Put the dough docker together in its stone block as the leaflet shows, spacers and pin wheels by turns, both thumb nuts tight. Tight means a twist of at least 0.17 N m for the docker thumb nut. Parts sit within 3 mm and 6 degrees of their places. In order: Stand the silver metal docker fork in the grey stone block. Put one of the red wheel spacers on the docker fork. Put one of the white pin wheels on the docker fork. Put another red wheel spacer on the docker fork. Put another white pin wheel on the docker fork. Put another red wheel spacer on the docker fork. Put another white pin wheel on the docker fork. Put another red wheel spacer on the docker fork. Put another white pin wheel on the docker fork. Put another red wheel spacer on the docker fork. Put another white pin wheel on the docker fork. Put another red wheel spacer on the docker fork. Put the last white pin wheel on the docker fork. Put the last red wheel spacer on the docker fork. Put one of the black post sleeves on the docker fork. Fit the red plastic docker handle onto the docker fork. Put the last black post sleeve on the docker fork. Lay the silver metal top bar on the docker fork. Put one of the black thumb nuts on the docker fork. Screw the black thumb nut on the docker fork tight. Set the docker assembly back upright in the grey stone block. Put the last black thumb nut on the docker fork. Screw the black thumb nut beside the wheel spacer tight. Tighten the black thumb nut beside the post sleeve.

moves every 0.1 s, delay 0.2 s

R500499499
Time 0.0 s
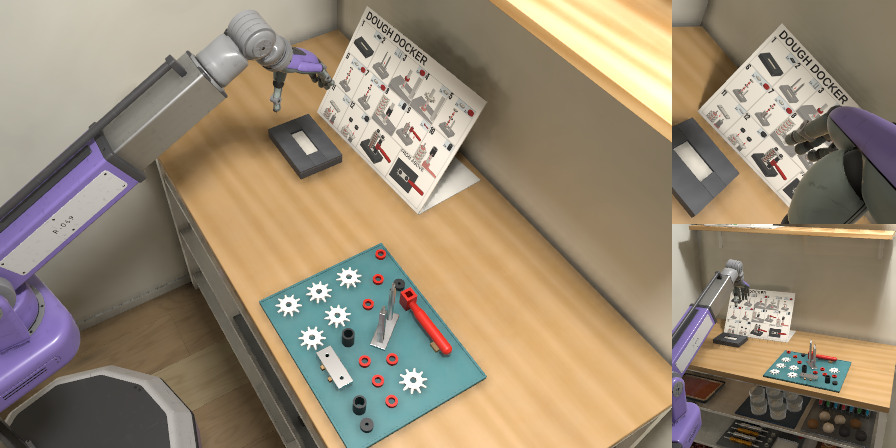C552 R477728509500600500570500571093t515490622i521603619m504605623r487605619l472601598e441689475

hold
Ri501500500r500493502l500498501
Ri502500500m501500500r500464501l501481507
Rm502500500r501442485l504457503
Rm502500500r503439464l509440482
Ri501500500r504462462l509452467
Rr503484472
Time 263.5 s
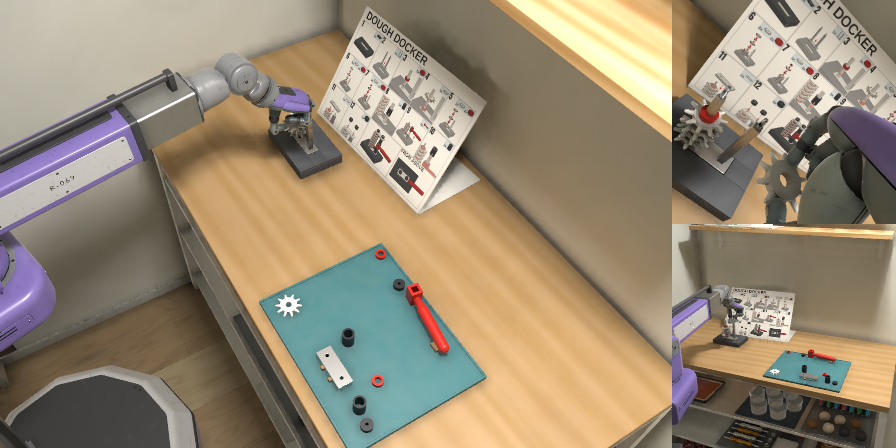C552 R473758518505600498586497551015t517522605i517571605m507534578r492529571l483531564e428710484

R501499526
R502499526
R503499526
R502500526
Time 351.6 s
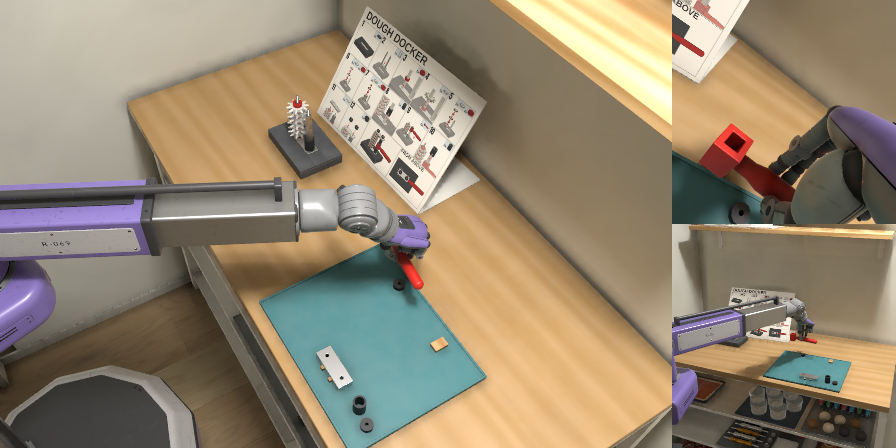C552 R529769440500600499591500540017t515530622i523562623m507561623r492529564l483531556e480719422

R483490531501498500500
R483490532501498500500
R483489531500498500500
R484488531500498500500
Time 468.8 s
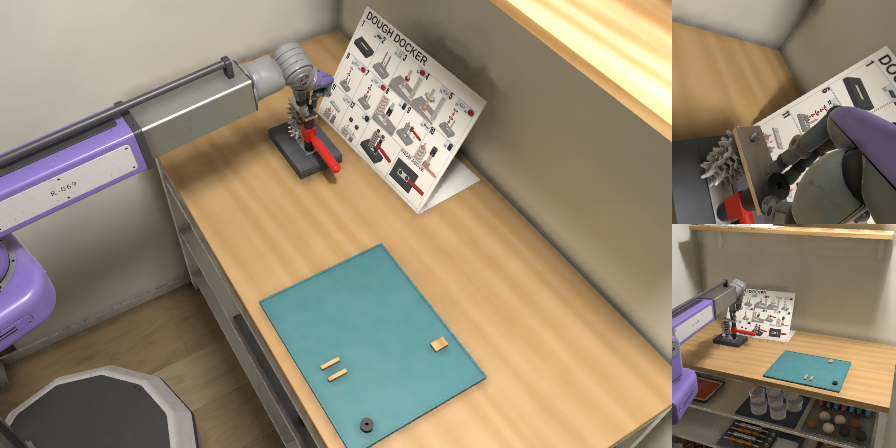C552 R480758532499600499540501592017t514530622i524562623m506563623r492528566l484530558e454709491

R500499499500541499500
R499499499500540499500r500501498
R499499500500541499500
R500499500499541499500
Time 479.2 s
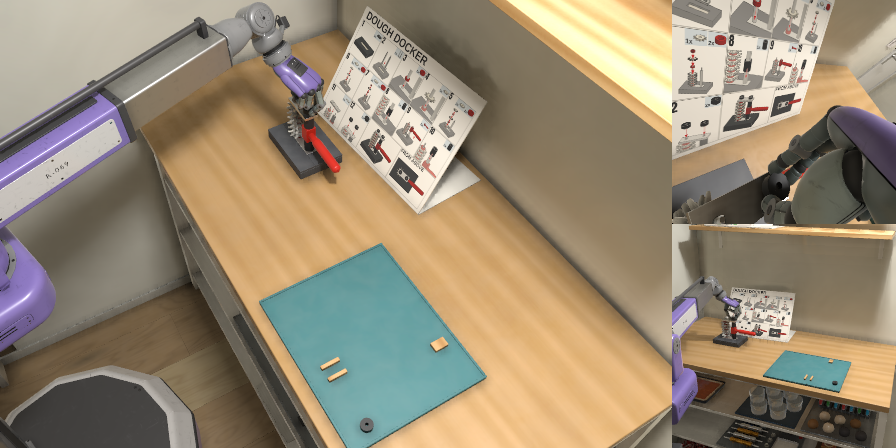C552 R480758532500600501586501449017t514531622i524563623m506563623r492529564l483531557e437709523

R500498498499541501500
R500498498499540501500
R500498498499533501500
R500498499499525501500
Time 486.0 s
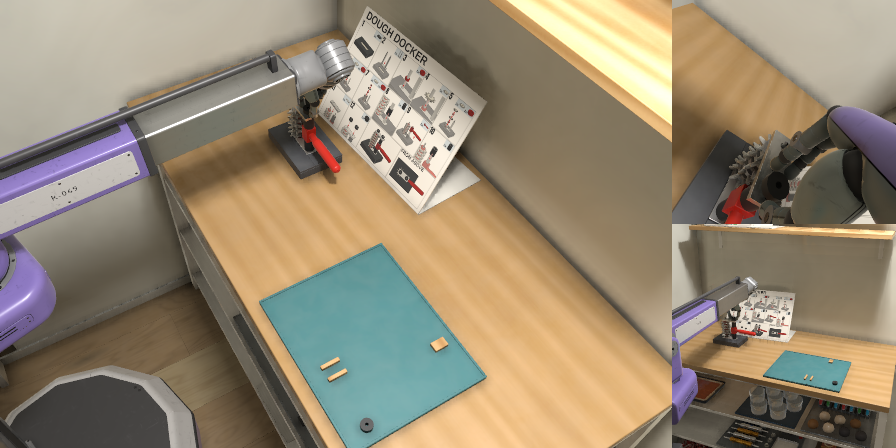C552 R480758532500600500459500591026t515527622i524567623m507568623r491531578l482532570e474709495

Rt500499500m500495500
Rt501502499i499498499m500499499
Rt501507498i499495499m500497498r500499498l501500499
Rt501511497m500496498r500499496l502499496
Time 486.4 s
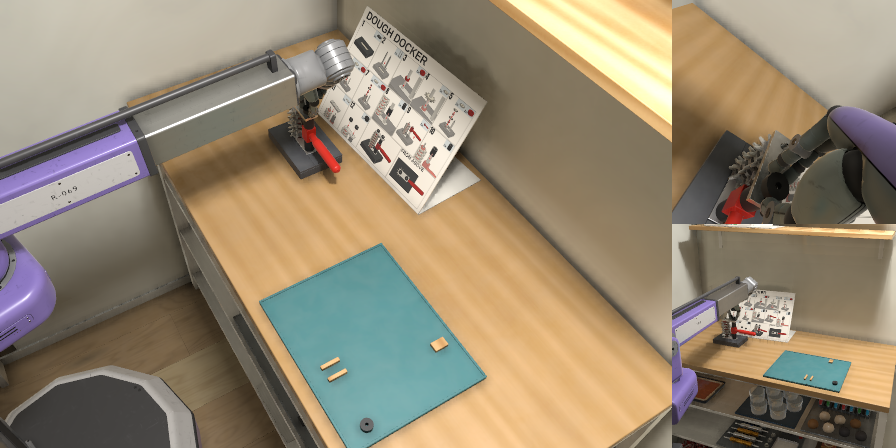C552 R480758532500600500459500591020t515528622i524564623m507564624r491531578l482532570e474709495

hold
Rt501508498i499495499r500499496l502499496
R499499499500501500500i499494499r500499496l501499496
R499499499500507500500r500499496l501499496
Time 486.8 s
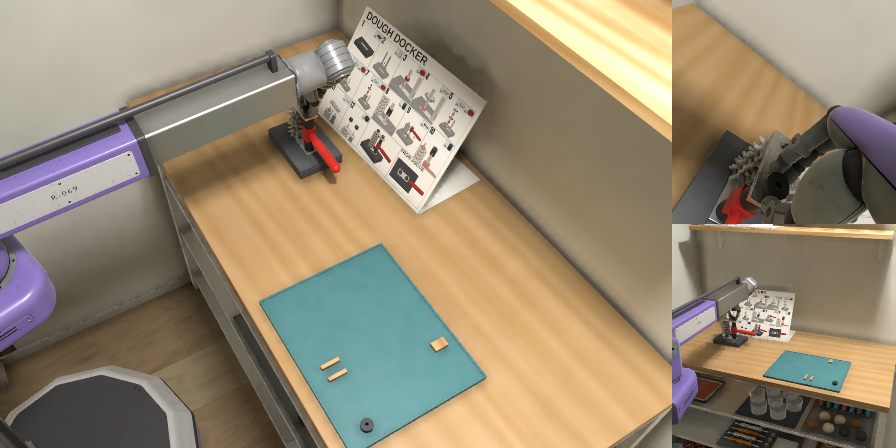C552 R480758532500600500458500591019t515530622i524564623m507563623r492531576l483531567e474709495

R499500499500515500500r500499496l501499496
R499500499500526500500r500499496l501500497
R499500499500535500500t502509497m499495498r500499496
R499500498500540500500t502510497r500499496l500501498
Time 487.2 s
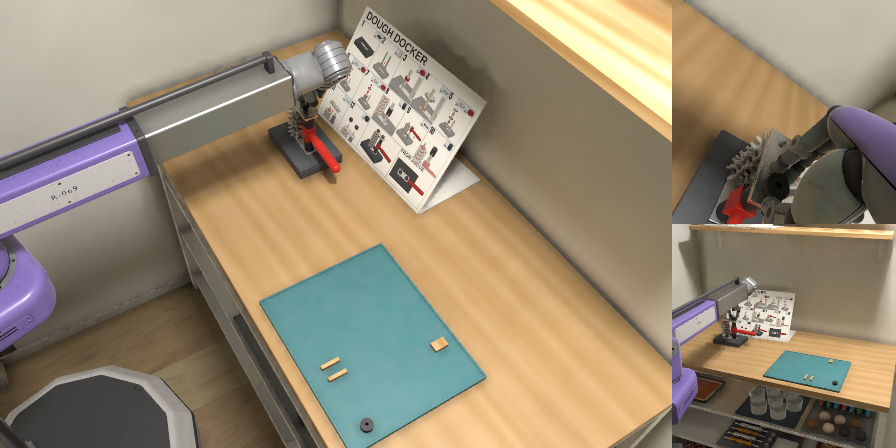C552 R480758532500600500468500595018t514529622i524563623m507563623r492529572l484530562e471709494

R500499498500541499500t503512497i499495499m499494498r500499496
R500499499500541499500i499494499r500500496l500501498
R499499499500540499500
R499499499500540499500t503512496r500500497
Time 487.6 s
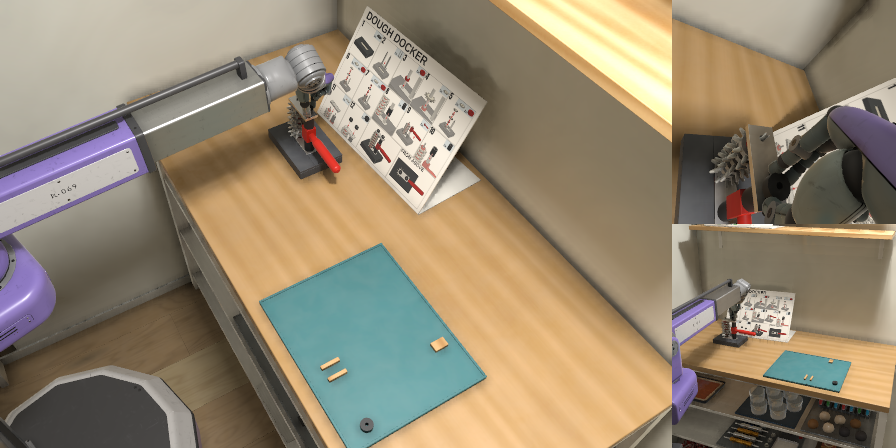C552 R480758532499600499519501598018t513530622i524562623m506563623r492528568l484530559e458709491

R499499499500541499500r500500497
R499499499500541499500
R499499499500541499500
R499499499499541499500
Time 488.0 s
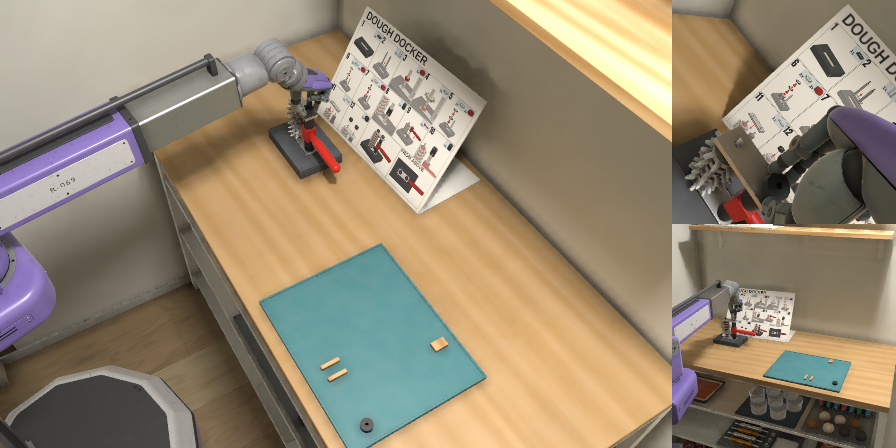C552 R480758532499600500569501573017t514530622i524562623m506563623r492528565l483531557e444709494

R499499499499541499500
R500499500499541499500
R500499500499541500500
R500499500499541500500
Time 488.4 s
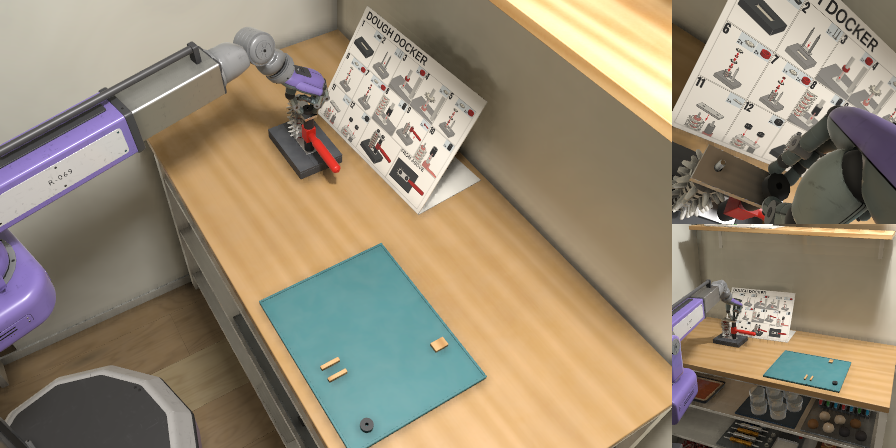C552 R480758532499600500597501524017t514530622i524562623m506563623r492528565l483531557e436709505

R500499499499541500500
R499499499499541500500
R499499499499541500500
R500499499499540500500
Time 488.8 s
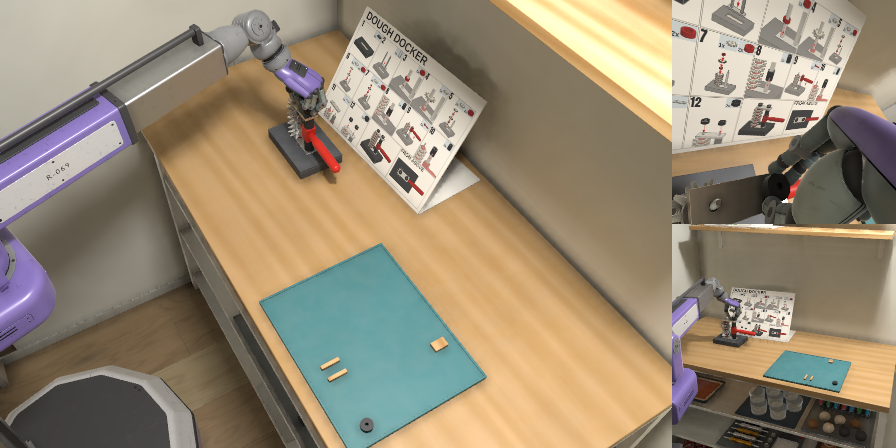C552 R481758532499600501595501468017t513530622i524562623m506563623r492528565l483531557e436709519

R500499499499541500500
R500499499499541501500
R499499499500539501500
R500499499500533501500
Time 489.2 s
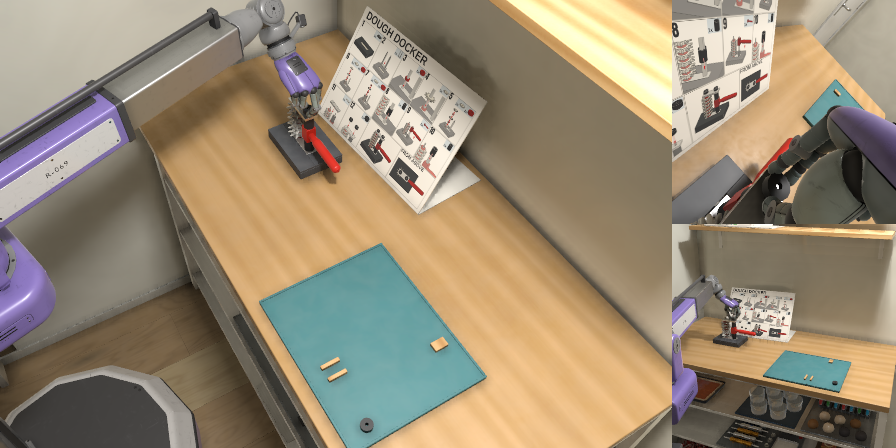C552 R481758532500600501562500422017t513530622i524562623m506563623r492528565l483531557e443709532

R500499498499525501500
R500499499499514501500t504511497
hold
hold
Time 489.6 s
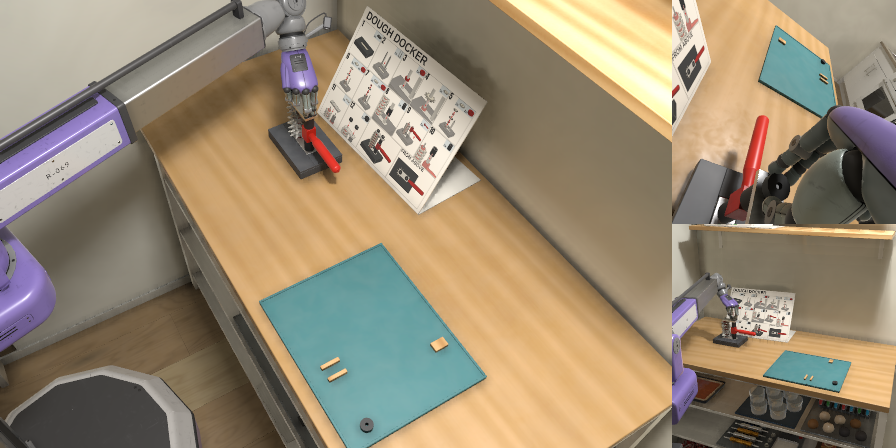C552 R481758532500600500521500402017t513530622i524562623m506562623r492528565l483531557e453709540

hold
Rt502506498i499497499m500497499r500500499
Rt499500500i501500500m500501500r500500501
Rt500499500i500501500r499500500
Rm500501500r500500499
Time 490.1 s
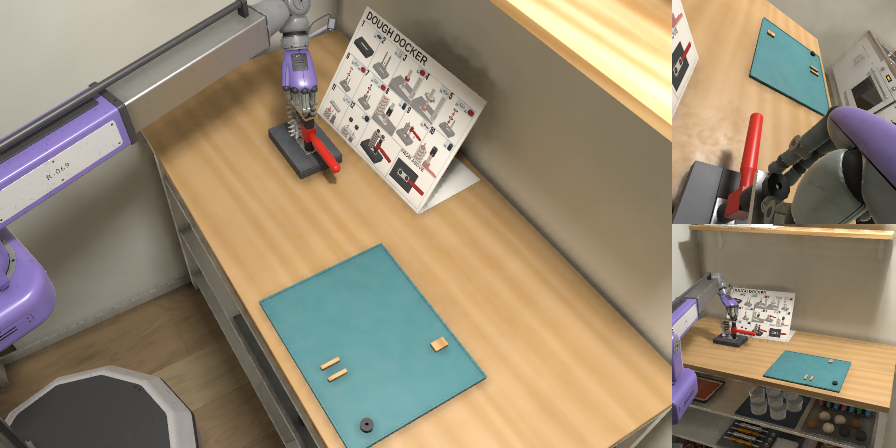C552 R480758532500600500517500401019t514529622i524563623m506563623r492528565l483531557e455709540

Rt501499500i499501500m500501500r500500499
Ri500501500m500501500
Rt500495500i500506500m500506500r500500501l500500501
R499498498t500495500i500508500m500507500r500500503l499500502
Rt501497500i500506500r499502506l499500509
Rr499502507l500500506
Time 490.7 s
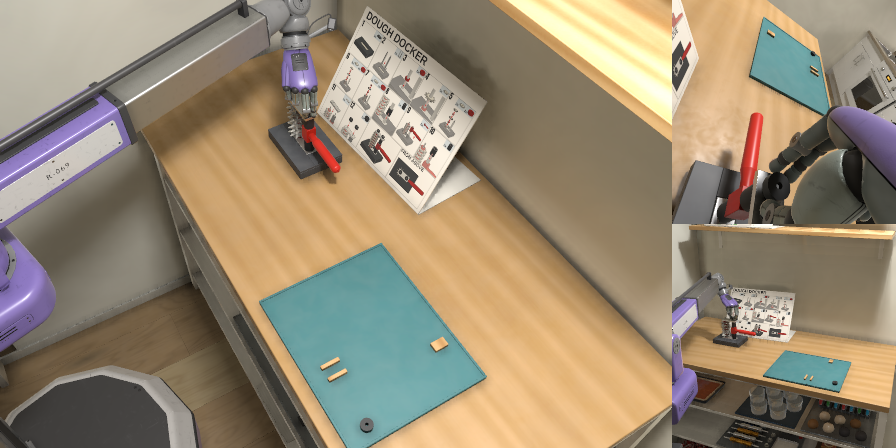C552 R480758532500600500517500401027t514526622i524567623m506568623r492528566l483531557e455709541

R500499499m501501500r500501504l500501509
Rr500501503
Rr500501503l500501506
Rr499501503l500501502
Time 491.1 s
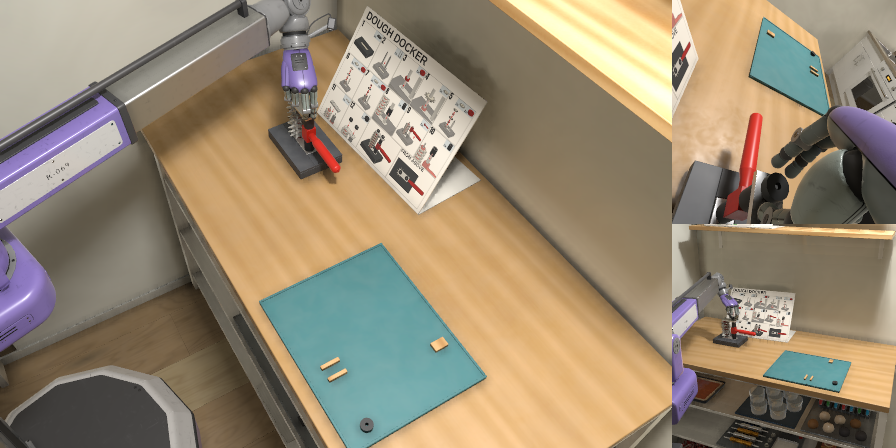C552 R480758532500600500517500401033t515524622i524571623m506572623r492530573l482531566e455709540

Rr499501503l500501502
Rl500501502
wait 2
R500499499500493500500
R500499499500484500500
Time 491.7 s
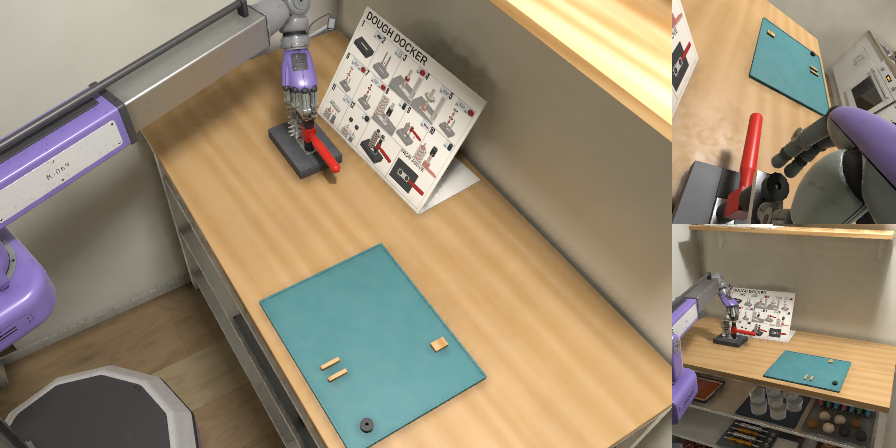C552 R480758532500600500517500401033t515524622i524571623m507572623r491532579l482532570e455709540

R499499499501468500500
R499499499501455500500
R499498499500447500500
R500498498500444499500
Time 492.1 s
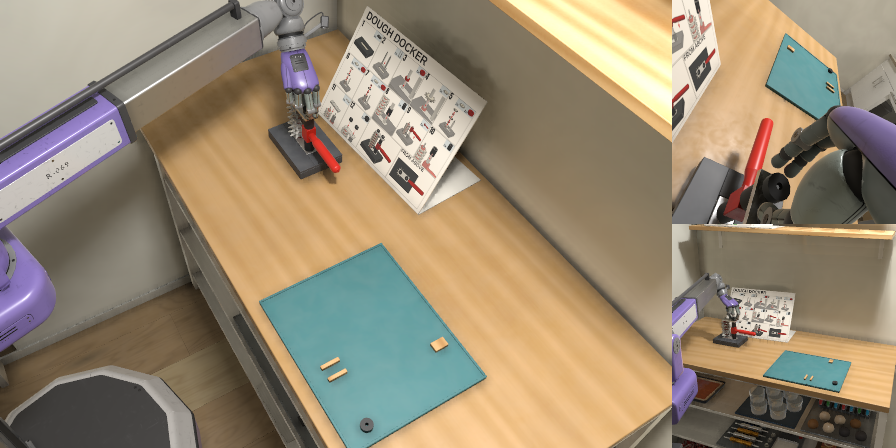C552 R481758532499600500539500408033t515524622i524571623m507572623r491532579l482532570e449709538

R500498498501445499500
R500499498501445499500
R499499498501445499500
R499499498501445500500
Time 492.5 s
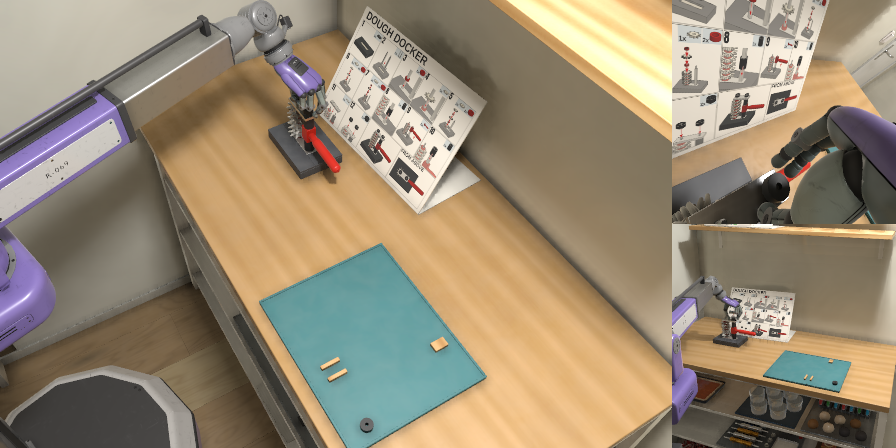C552 R481758532499600499591501460033t515524622i524571623m507572623r491532579l482532570e437709522

R499499498502445500500
R500499498502445500500
R501498498502445500500
R501498498502445500500
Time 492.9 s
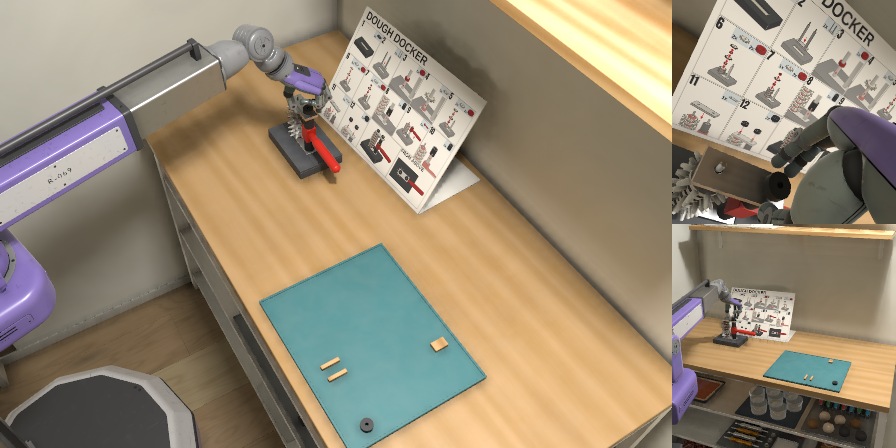C552 R480758532499600498594502535033t515524622i524571623m507572623r491532579l482532570e437709503

R500499498502446500500
R500499499501445501500
R500499499501445501500
R501498499501447501500
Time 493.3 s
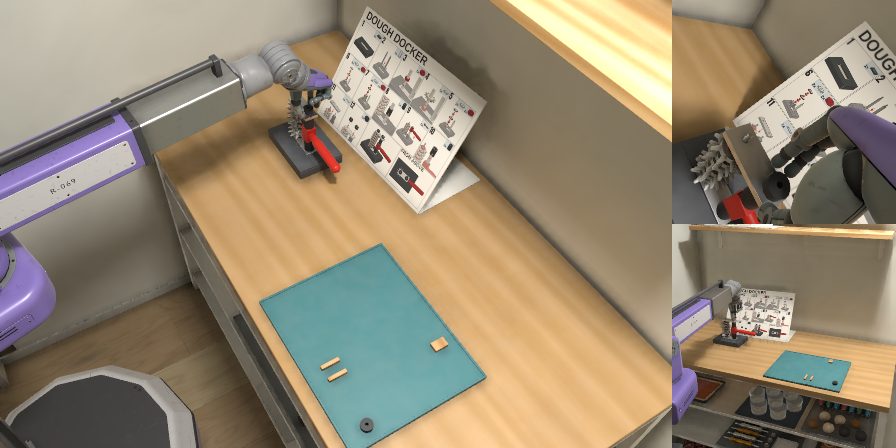C552 R480758532501600498544501590033t515524622i524571623m507572623r491532579l482532570e450709492

R500498499501455502500
R501498499501467502500
R500499499501482501500
R499498499500493501500
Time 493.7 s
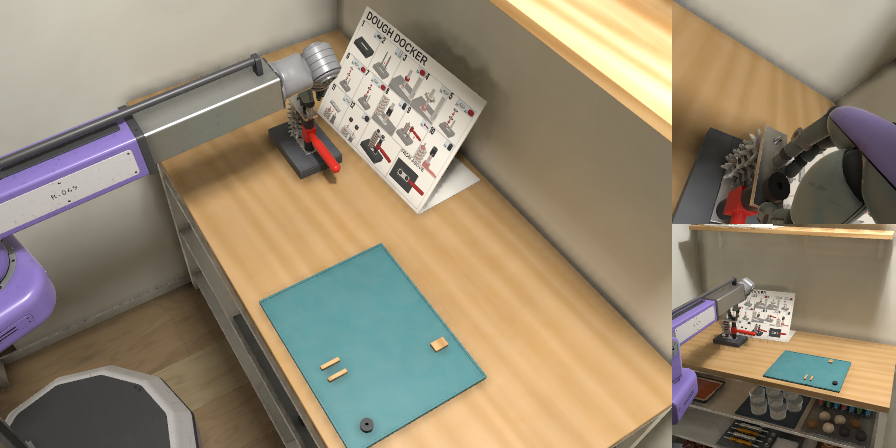C552 R480758532501600499474501596033t515524622i524571623m507572623r491532579l482532570e469709493

R499498499
hold
hold
Rt500503500i500495500m500496500
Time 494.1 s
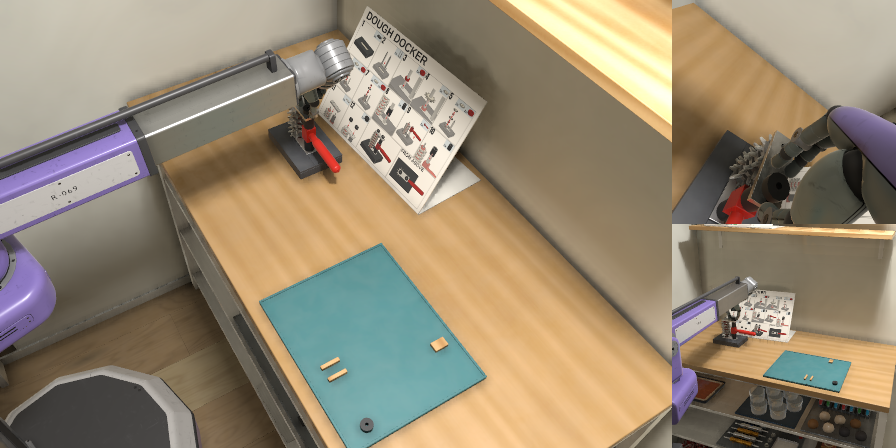C552 R480758532501600500458501591033t515524622i524571623m507572623r491532579l482532570e473709495

Rt500505500i500493500m500495500
Ri500493500m500494500
Rt500504500i500493499m500494500
Rt500504500i500493499m500494500
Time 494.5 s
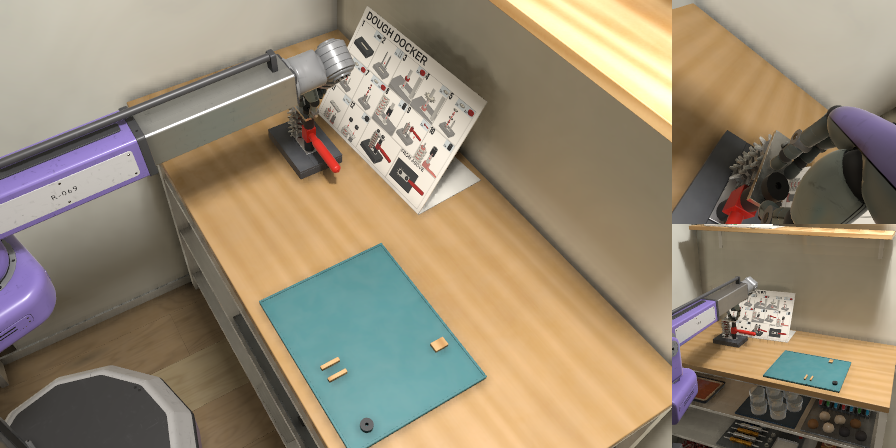C552 R480758532500600500458501591027t515526622i524568623m507569623r491532579l482532570e474709495

Rt500499500i500499500m500494500
Rt500502499i499499500m500499499
Rt501508497i499497499m499498498r500499497l501500499
Rt501510497i499496499m499497498r501499496l501499496
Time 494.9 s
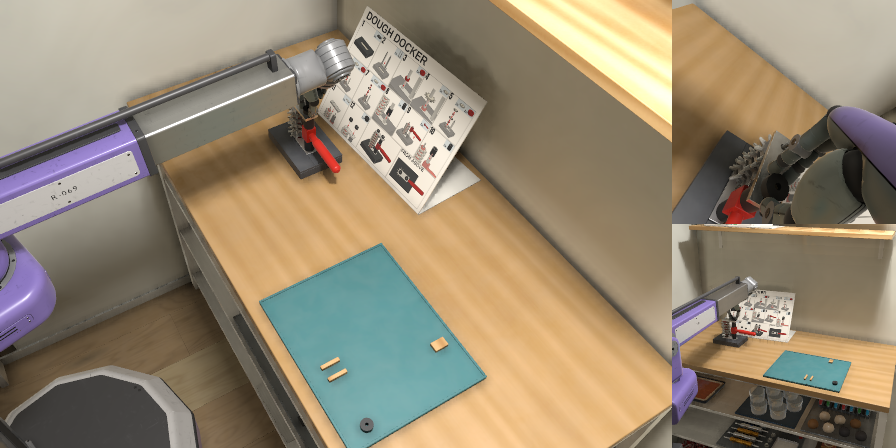C552 R480758532500600500458501591020t515527622i524563623m507563624r491532579l482532570e474709496

Rl502499496
Rr500499496l502499496
R499499499500501500500r500499496l502500496
R499499499500507500500r500499496l501499496
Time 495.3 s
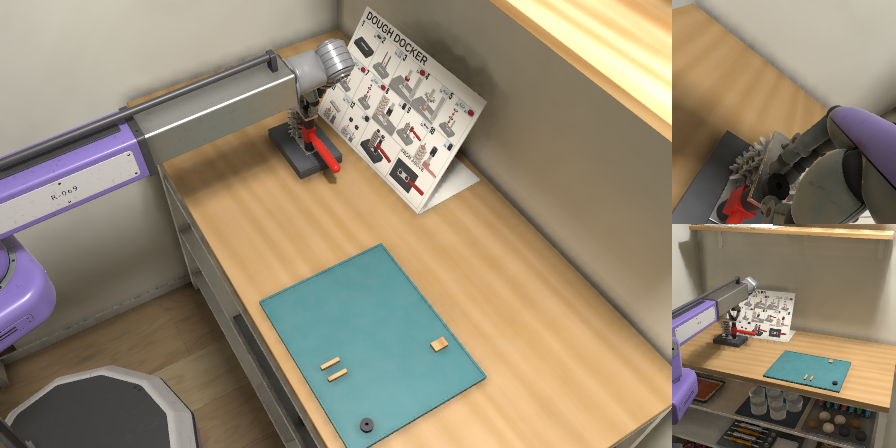C552 R480758532500600500458501591018t515530621i524563623m506563623r492531575l483531567e474709495

R499499499500515500500r500499496l501499496
R499499498500526500500r500499496l500499496
R499499498500535499500
R499499499500540499500i499495499m500495498r500499496
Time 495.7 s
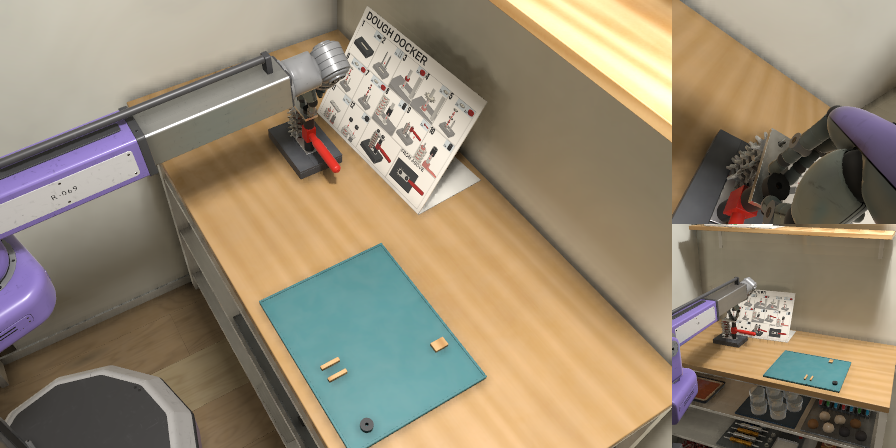C552 R480758532500600499472501596018t515530621i524563623m506563623r492530571l484530561e471709494

R499499499501541499500t501509498i499494499r500499496l500501498
R499499499501541499500t502510498m500494498r500500496
R499499499500541499500t502511497i499494499r500500496
R499500498500541499500
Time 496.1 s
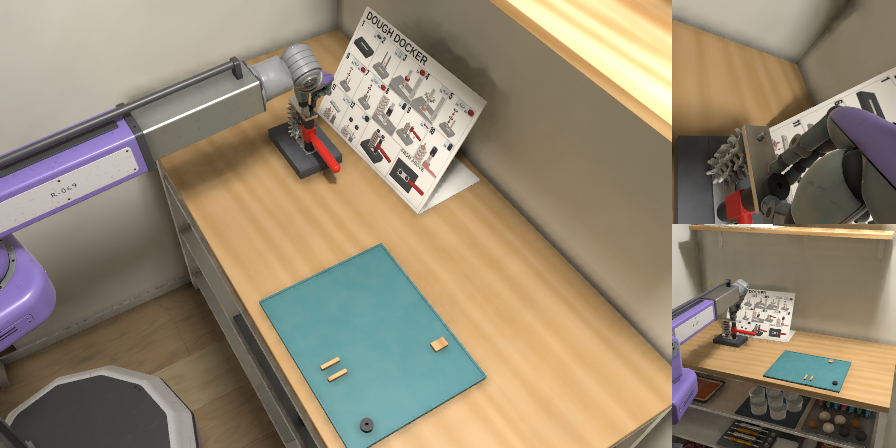C552 R480758532500600500526501597018t515530621i524563623m506563623r492528567l483531558e458709491

R499500498500541499500r500500497l501500500
R500499498500541499500
R500499499500541500500
R500500500499540500500
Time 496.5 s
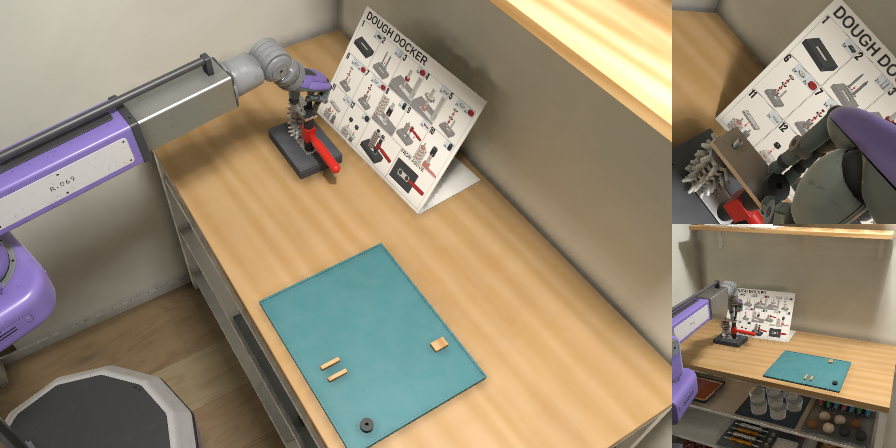C552 R480758532499600500574501567017t515530622i524562623m506563623r492529565l483531557e444709494

R500500500499540499500
R500500500499541499500
R499500499499541500500
R499500499499541500500
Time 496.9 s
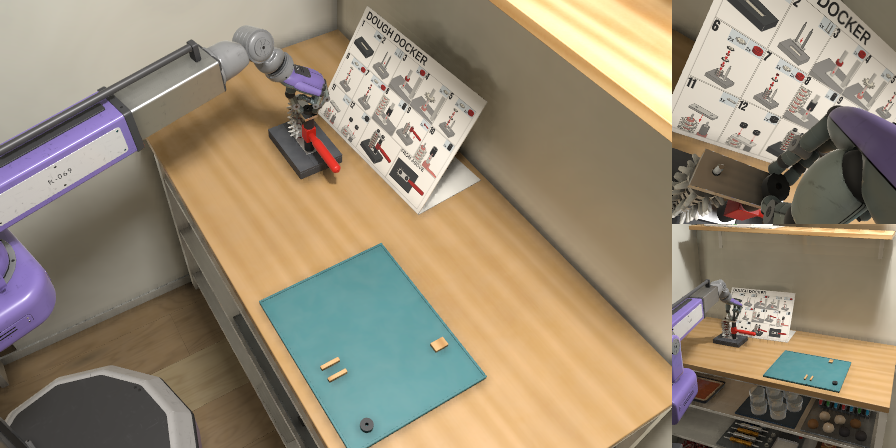C552 R481758532499600500598501517017t515530622i524562623m506563623r492528564l483531556e436709505

R500500499499541500500
R500500499499541500500
R500500499499541500500
R500500500499540500500
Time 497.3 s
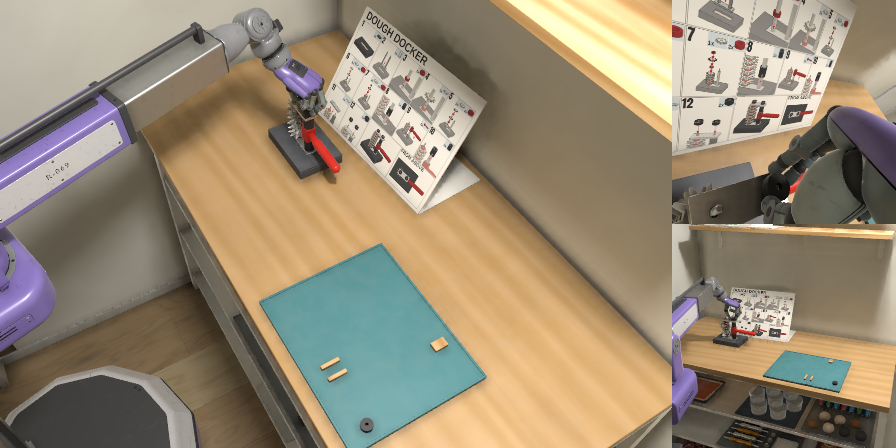C552 R481758532500600501592501461017t515530622i524562623m506563623r492528564l483531556e436709519

R500500500499541501500
R500500499499541501500
R500500499499540501500
R500499499499533501500
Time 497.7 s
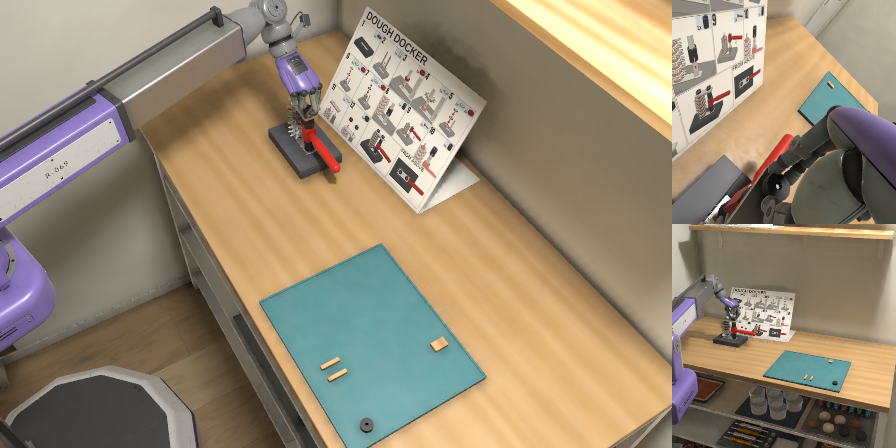C552 R481758532500600501557501418017t515530622i524562623m506563623r492528564l483531556e443709532

R500499499499525501500
R500499499500514501500
hold
Rt501509497i499495499m500495498
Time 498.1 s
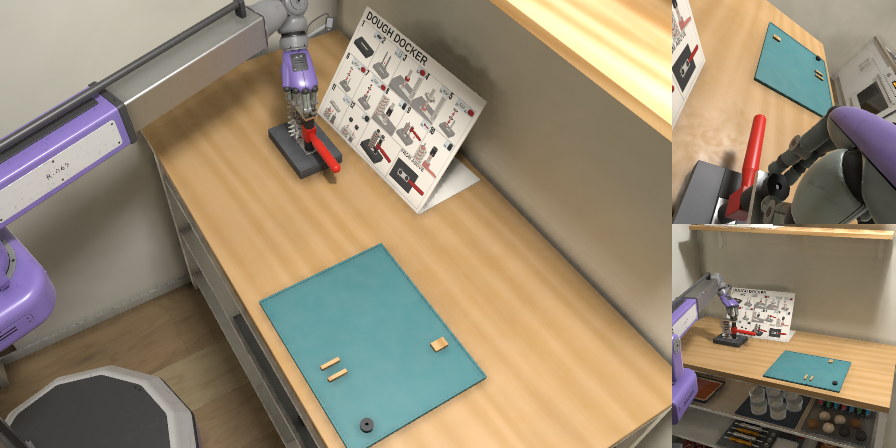C552 R481758532500600500519500402017t515530622i524562623m506563623r492528564l483531556e454709540

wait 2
Rt501505499i500498499m500498499r500500499
Rt500501500i501500500m499500500r500500501l500500499
Rt500499500i500501500m500501500r499500500l499500500
Rr500500499l500500501
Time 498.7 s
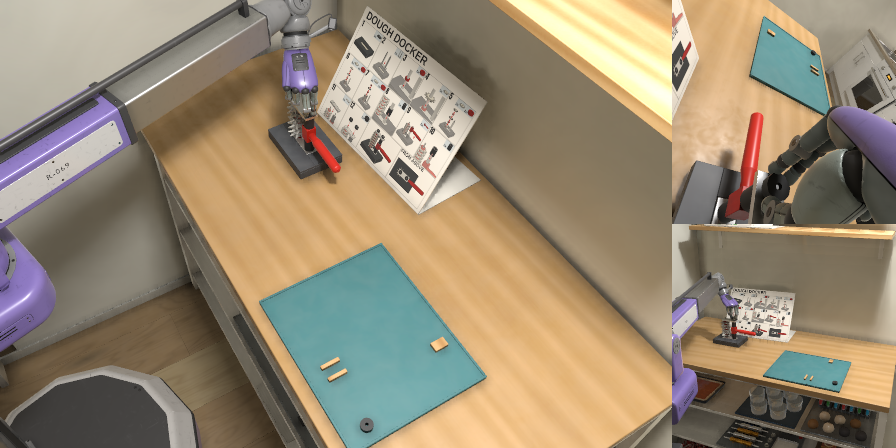C552 R481758532500600500517500401018t514530621i524563623m506563623r492528564l483531556e455709540

Rt500499500i499501500m500501500r500500499l500500501
Rt500499500m500501500l501500500
Rt500495500i500505500m500505500r500500501l501500501
Rt501494500i500507500m500507500r500501505l500499505
Rt501496500r500501506l499500509
Rt501499500m500502500l499500507
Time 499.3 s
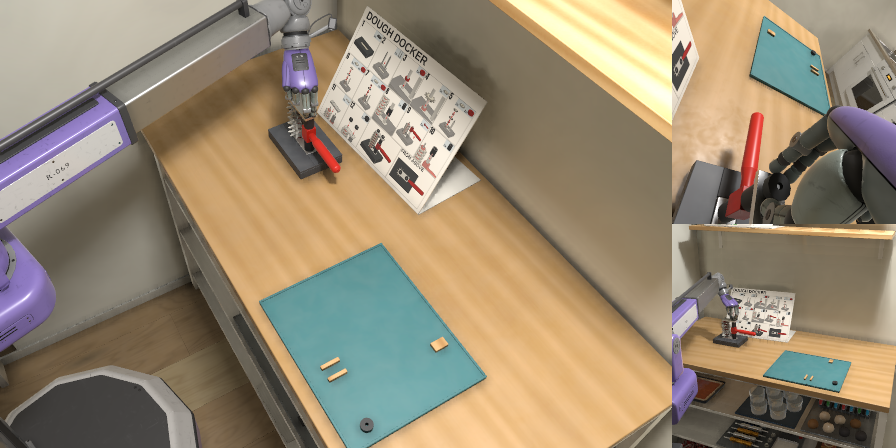C552 R481758532500600500517500401024t514527622i524565623m506566623r492528565l483531556e455709540

Rr499502506l500501504
Rr499502505l500501502
Rr499502504l500501502
Rr500501504l500501506
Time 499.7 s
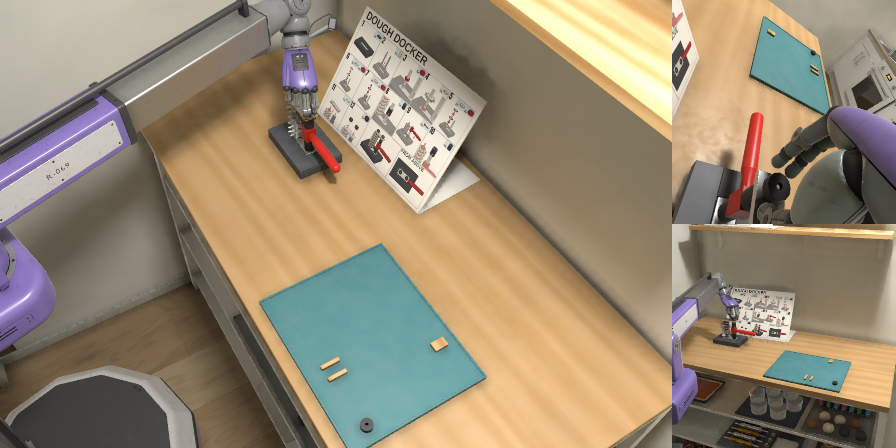C552 R481758532500600500517500401033t515523622i524571623m506571623r492530572l482531564e455709540

hold
Rl500501504
hold
R499499499500499500500
